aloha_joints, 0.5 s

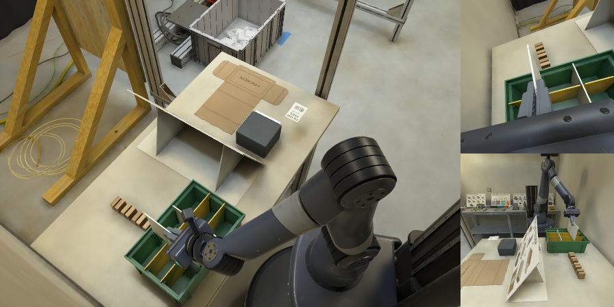R joints -24 18 114 101 -39 113, 502 52 211, 71 -35 -61, -45 -89 0, 2. Torso joints 485. Base. Camera 279 384 1143, 10 -54 -84, -98 -18 -1
[-0.426, 0.311, 1.995, 1.765, -0.673, 1.974, 0.02, 0.485, 0.000, 0.000, 0.000]

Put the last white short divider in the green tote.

[-0.424, 0.418, 2.031, 1.582, -0.655, 2.204, 0.00, 0.485, 0.000, 0.000, 0.000]
